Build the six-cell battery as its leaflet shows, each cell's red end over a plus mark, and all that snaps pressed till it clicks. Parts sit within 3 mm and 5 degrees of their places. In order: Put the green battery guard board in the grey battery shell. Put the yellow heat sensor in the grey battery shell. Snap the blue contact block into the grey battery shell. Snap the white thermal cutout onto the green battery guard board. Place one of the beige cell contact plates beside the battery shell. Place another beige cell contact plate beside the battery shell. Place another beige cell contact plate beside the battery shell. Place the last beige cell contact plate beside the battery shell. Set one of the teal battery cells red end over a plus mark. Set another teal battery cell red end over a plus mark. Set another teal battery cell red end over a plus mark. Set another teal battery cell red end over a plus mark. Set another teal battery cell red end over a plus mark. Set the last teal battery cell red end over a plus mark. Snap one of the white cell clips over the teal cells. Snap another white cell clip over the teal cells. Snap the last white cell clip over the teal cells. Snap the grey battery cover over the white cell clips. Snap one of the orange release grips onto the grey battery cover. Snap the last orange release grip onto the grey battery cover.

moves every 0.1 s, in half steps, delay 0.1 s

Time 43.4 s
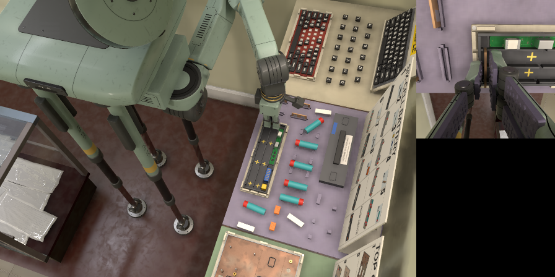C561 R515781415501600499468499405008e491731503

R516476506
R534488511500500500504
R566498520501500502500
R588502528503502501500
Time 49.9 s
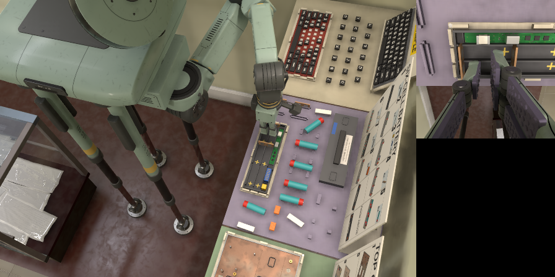C561 R513778410501600499468499405012e501736498

R536502602e398498555
R532504595e410502543
R524504568e439502526
R516504541e454484510
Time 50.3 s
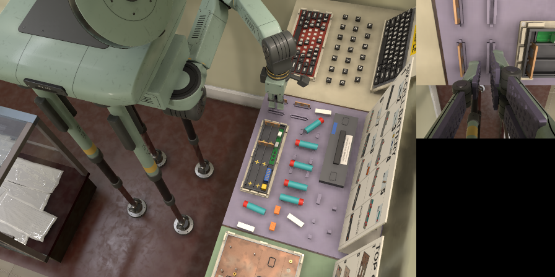C561 R521778433500600499468499405012e481741511

R507502521e472480502
Re491492500
hold
hold
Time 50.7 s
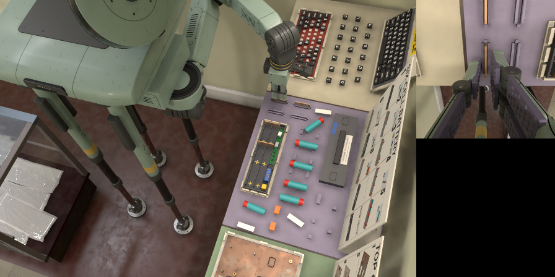C561 R523779438500600500467500405012e475739512

R500516500
R500532500
R500530500
R500518500
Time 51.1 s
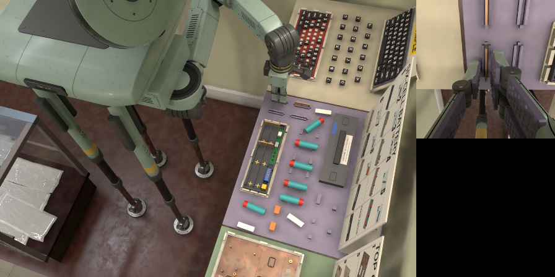C561 R523782438500600500468500405012e475740513

R500510500
hold
hold
hold
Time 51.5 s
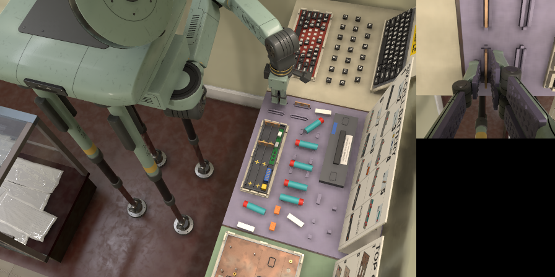C561 R523785438500600500468500405012e475741513

R500500500500500500488
hold
hold
hold
hold
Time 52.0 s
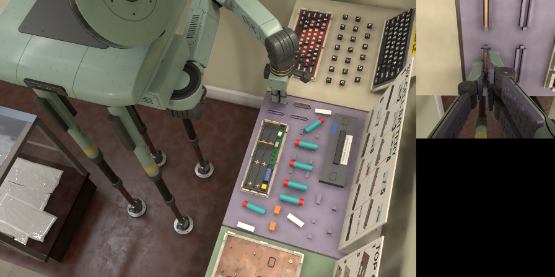C561 R523785438500600500468500405002e475741513

hold
R500490500
R500472500
R499460492
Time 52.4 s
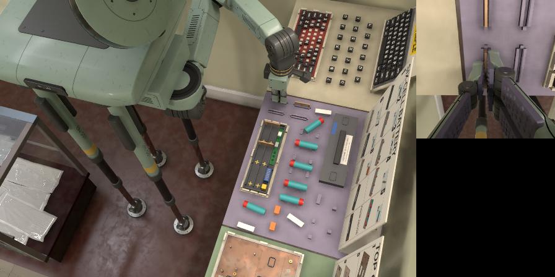C561 R523784438500600500468500405002e475741513

R492458477
R482468451
R473486422
R468498400e578474454
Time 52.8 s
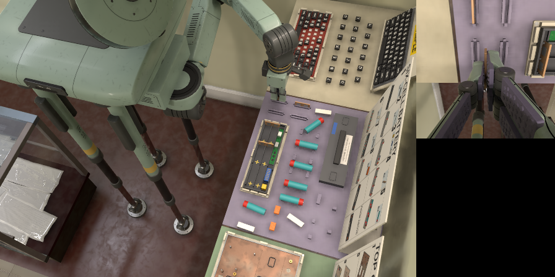C561 R520775431500600501468501405002e480732507

R462502388e603488442
R460502384e614494426
R459500387e613496411
R460500388e608502400
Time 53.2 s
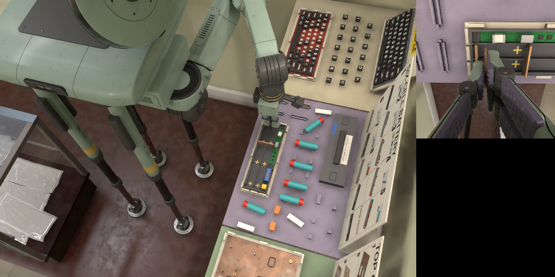C561 R512776406501600501467501405002e504729492

R464500391e598504392
R471504412e574506407
R479512439e549510434
R490518467e534522463
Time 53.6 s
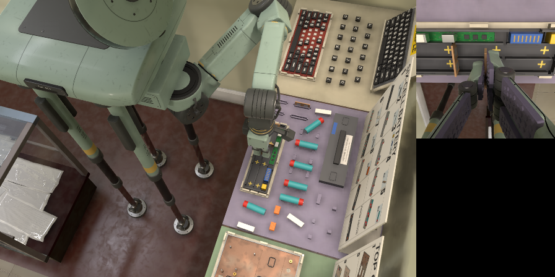C561 R505776385500600501467501405002e521729471

R497518488e524530485
R499514498e515524495
hold
hold
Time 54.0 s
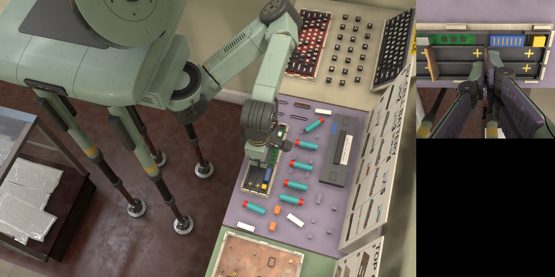C561 R504779382500600500468500405002e525733469

hold
hold
R502502499499500498500
R502506499
R500508500
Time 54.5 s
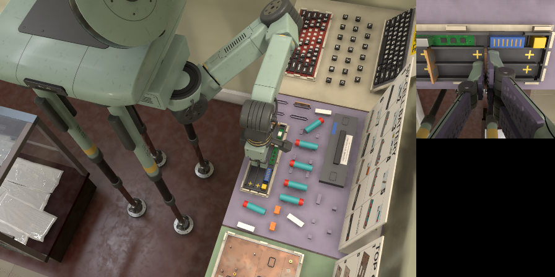C561 R504780382501600500468500405002e525734469

R500510500
R500512500
R500512500
hold
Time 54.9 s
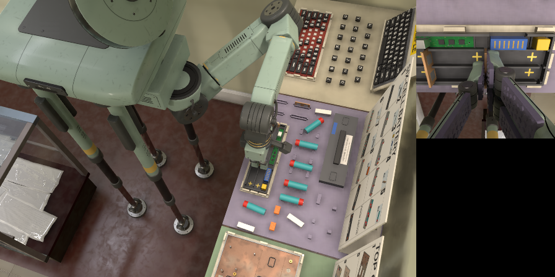C561 R504783382501600500468500405002e525735469

hold
R500500500
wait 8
R500502500500500500514
R500502500500500500503
R500492500
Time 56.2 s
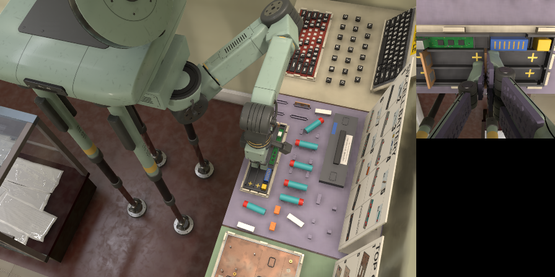C561 R504783382501600500468500405002e525735469

R500476500
R506474508
R514484520
R531492543500500500504
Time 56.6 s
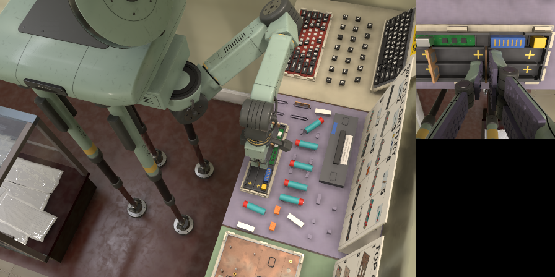C561 R505778384501600500468500405008e524734472

R551498569
R566500591e445528596
R571500597e423508597
R573500603e417506588
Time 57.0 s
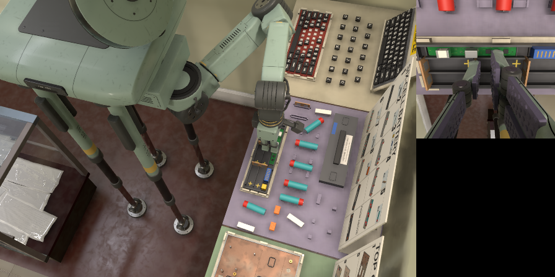C561 R515778397501600499468499405012e517739485

R573500603501500502500e417496573
R572500599e426494556
R569502594e433488541
R557504577e452496529
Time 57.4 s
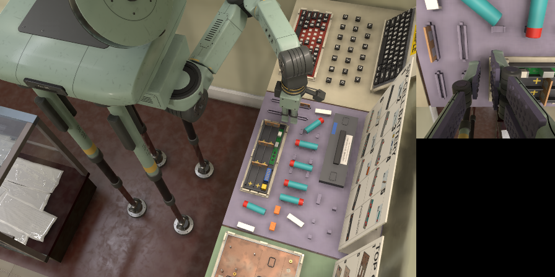C561 R532778422499600499468499405012e495740504

R539504552e474504516
R522504529
hold
R501500502502500499500
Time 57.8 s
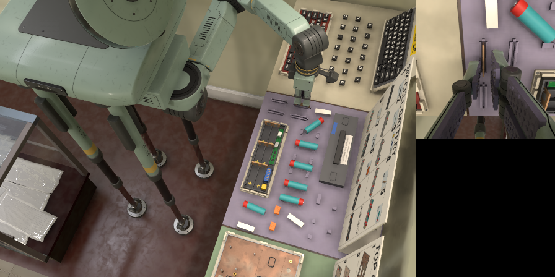C561 R539779432500600499468499405012e492741506

hold
hold
R501516497
R501532497502500499500
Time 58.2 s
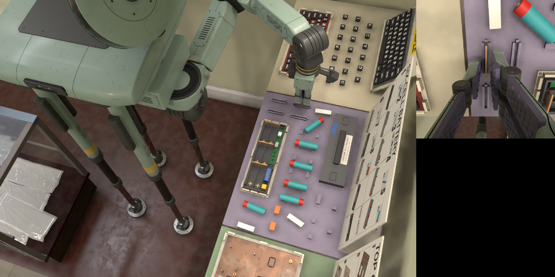C561 R540779433500600500468500405012e492740506

R500530500
R500520500
hold
hold
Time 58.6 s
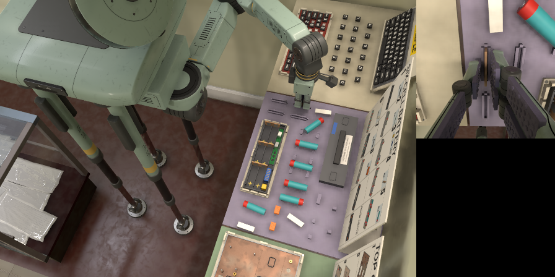C561 R540785433500600501468501405012e492743507

hold
R500500500500500500488
hold
hold
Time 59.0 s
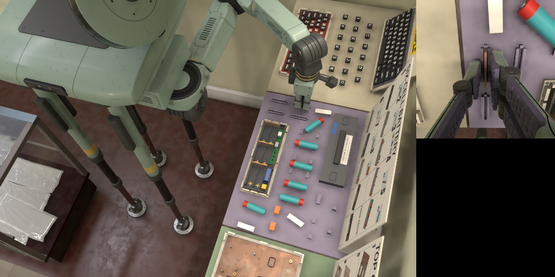C561 R540785432500600501468501405008e492743507

hold
hold
hold
R500490500
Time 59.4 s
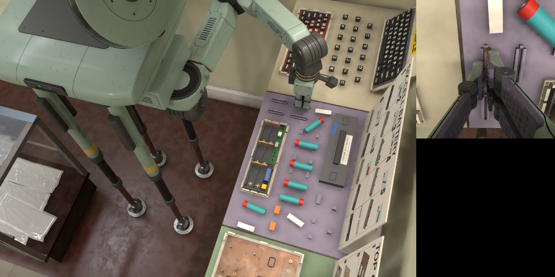C561 R540785432500600501468501405002e492743507

R500472500
R494460492
R486458478
R469468452
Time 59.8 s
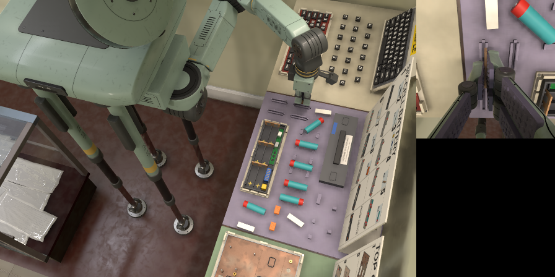C561 R538777430500600500468501405002e492738505

R452486423
R440498402
R431500393e549462445
R431500393e569484434
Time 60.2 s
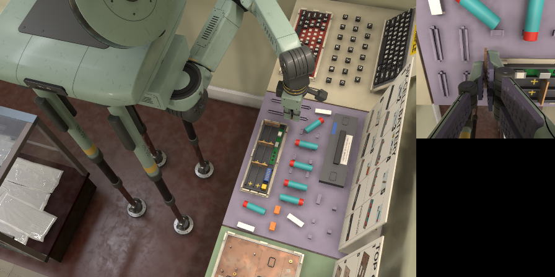C561 R528775414501600502468502405002e498732498

R429500387e583496421
R430502389e588504405
R430500389e586504390
R431500391e577506379
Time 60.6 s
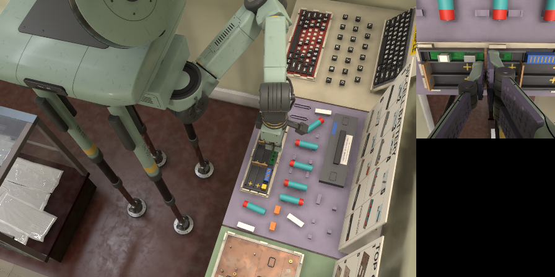C561 R511775386501600501468501405002e519728474

R435502396e560502376
R445504413e547508391
R463506442e531514424
R481510467496500502500e517512459
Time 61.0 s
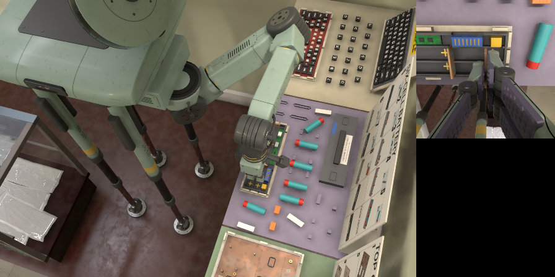C561 R500776368500600501468501405002e530729451

R493510485e508508488
R498508496
hold
hold
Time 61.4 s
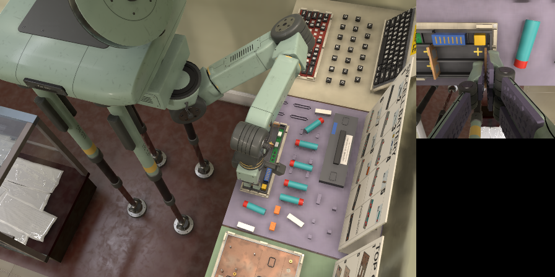C561 R499778366500600500468500405002e531730449

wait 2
R500502500499500498500
R500506500
R500508500
R500510500
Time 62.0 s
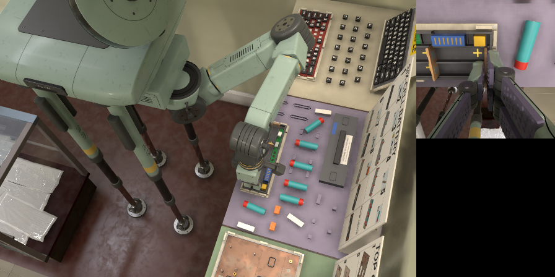C561 R499779366501600500468500405002e531730449

R500512500
R500512500
R500512500
R500510500
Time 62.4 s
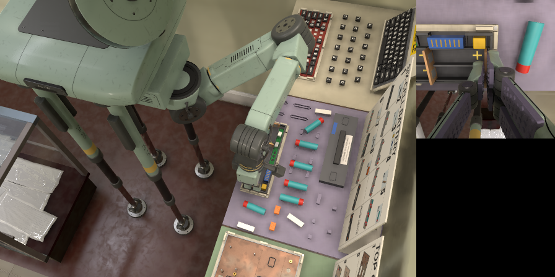C561 R499781366500600500467500405002e531731450

R500508500
hold
hold
R500502500500500500514
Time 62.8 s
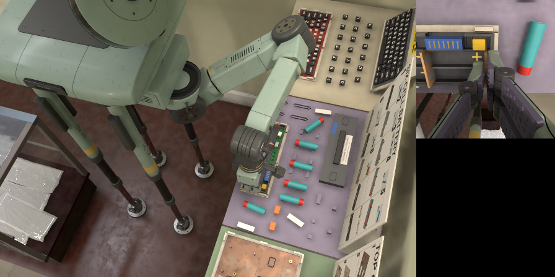C561 R499782366500600500468500405002e531732450

R500502500500500500503
hold
hold
R500498500
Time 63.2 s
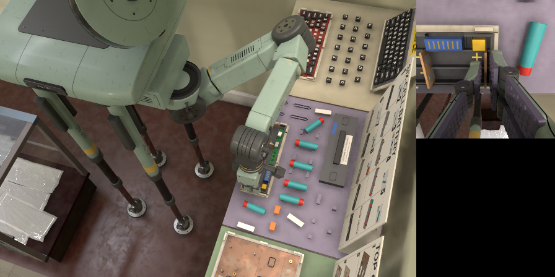C561 R499783366500600500468500405008e531732450

R500486500
R502472499
R511474495
R525486488500500500519
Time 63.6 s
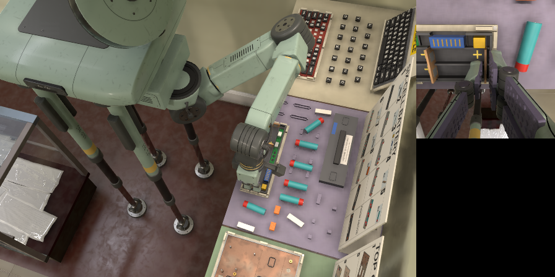C561 R499779366500600499468500405008e531731450

R552496479
R576498470
R585500465e511518480
R585500465e511518475
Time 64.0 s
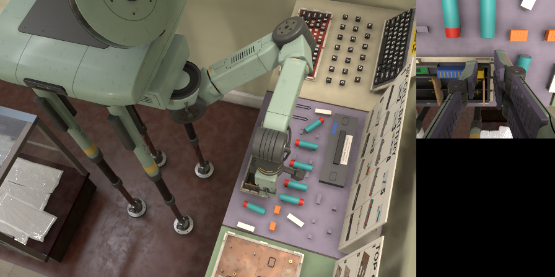C561 R514777360500600500468500405026e532733447

R565500473500498500500
R543500483
R520500491
hold
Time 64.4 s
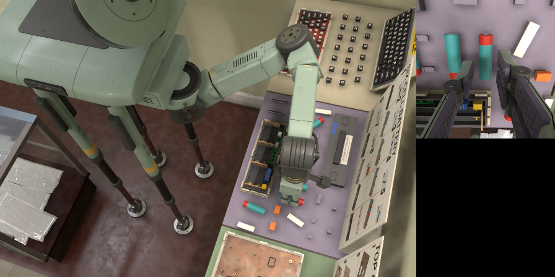C561 R525778356499600500468500405027e534735444

hold
hold
R498520501
R499536503500502500500
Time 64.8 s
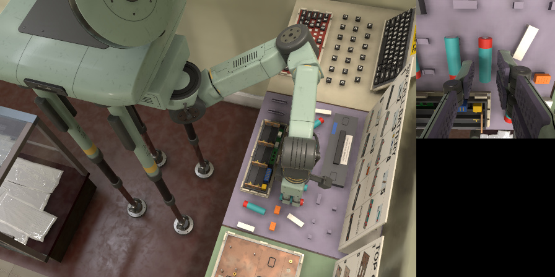C561 R525779356500600500468500405027e534735444

R501534502
R500524500
hold
hold
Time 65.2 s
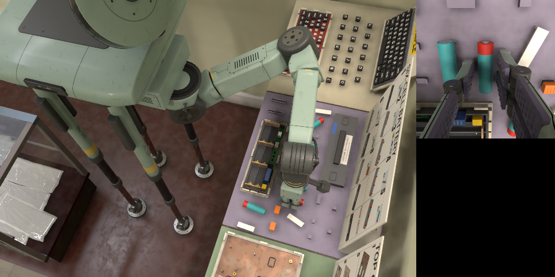C561 R525785356500600500467500405027e535737445

hold
R500500500499500498482
hold
hold
hold
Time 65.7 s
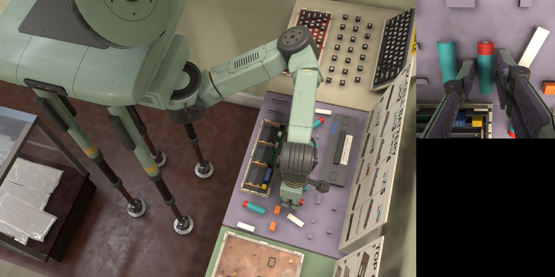C561 R525785356501600500468500405023e534737445

hold
hold
R500490500
R500472500
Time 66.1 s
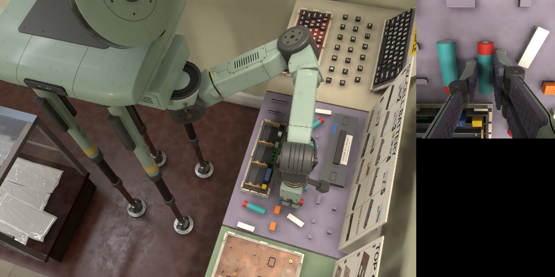C561 R525784356501600500468500405017e534737445

R498462505500506500500
R493464514503518501500
R486476526503540501500
R476490544500564500500
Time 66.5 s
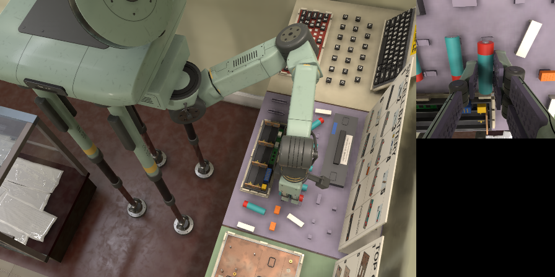C561 R524777358500600500458500409017e533735446

R467498563500580500500e498524554
R460500576501588502500e490516566
R454500582503592501500e479504575
R455500584503590501500e469496582
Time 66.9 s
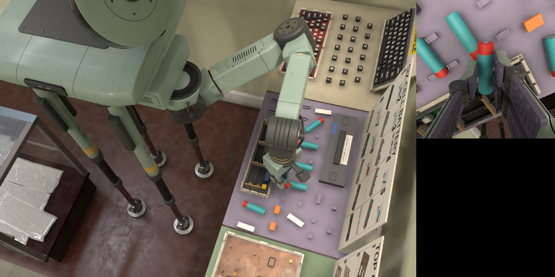C561 R515776372501600499413500451017e531739460

R457502579503588501500e465494577
R462500570503586501500e474508563
R469502553503574503500e479508549
R480504533502550504500e484504532
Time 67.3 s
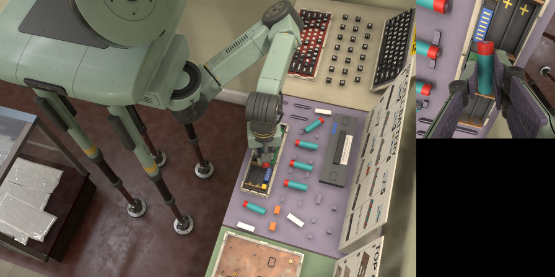C561 R506776388501600499401501514017e524740475

R489504518501528502500
R497506508
R499506503502502499500
R500502500
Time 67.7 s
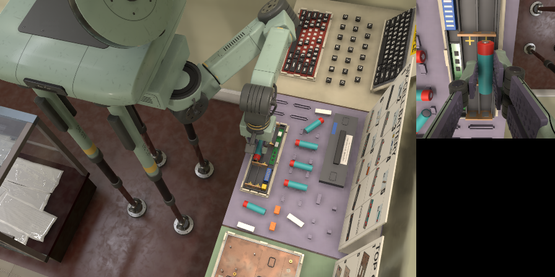C561 R504778392500600500405500532017e523741477

R500500500500500500500
hold
hold
R499500498
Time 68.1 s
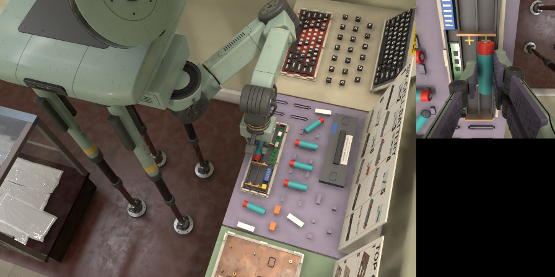C561 R504778392500600500405500532017e523741477

R498500496498500501500
R498502496
R499506498
R500510500
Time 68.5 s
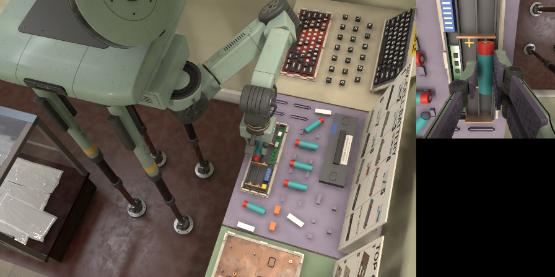C561 R504778391500600499405500532017e524741477

R500512500
R500512500
R500512500
R500510500
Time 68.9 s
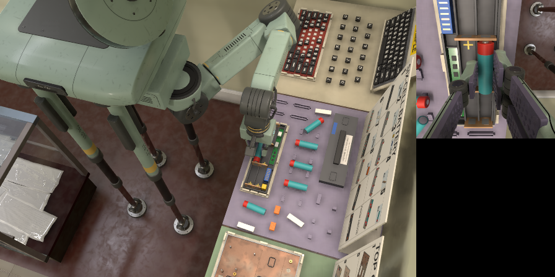C561 R504781391500600499405500532017e524743477

R500510500
R500508500
hold
hold
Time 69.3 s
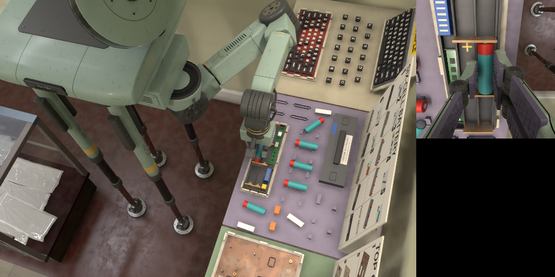C561 R504783391500600499405500532017e524743477

R500500500500500500515
R500500500500500500506
hold
hold
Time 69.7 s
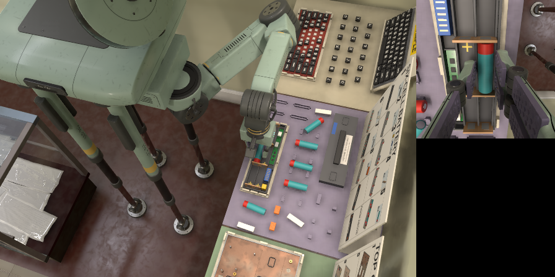C561 R504783391500600499405500532023e524744477

hold
R500488500
R500474500
R505472496500510500500e495480498
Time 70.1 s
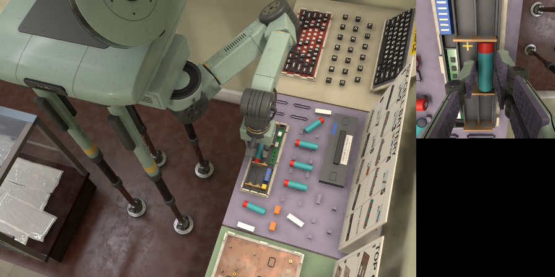C561 R504780391500600499405500532023e524742477

R508482490500522500504e493476499
R519492478500544500500e507490481
R531498466500568500500e515494469
R545500453500584500500e526506455
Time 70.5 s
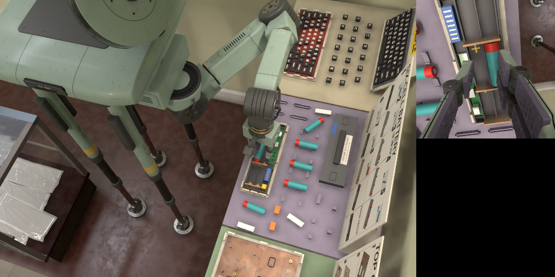C561 R508777387499600499421500561027e525739473

R551500444500590500500e528502446
R554502440500590500500e523494445
R558500439499592498500e521494444
R552500445498590496500e522508446
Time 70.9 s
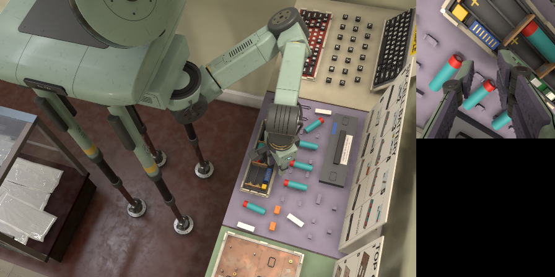C561 R519778376499600500469499595027e529739464

R545500453498586496500e514502458
R531500466499570498500e508498470
R519500478499548498500e507504481
R510500489499524498500
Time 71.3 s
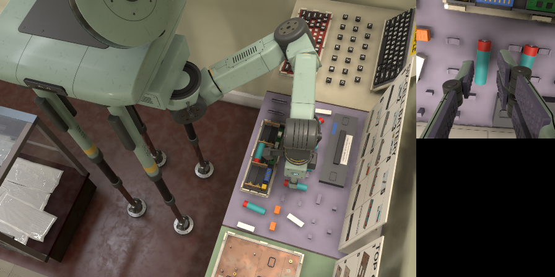C561 R528777367500600500529500596027e533740454

R505500496
R500500500500502500500
hold
hold
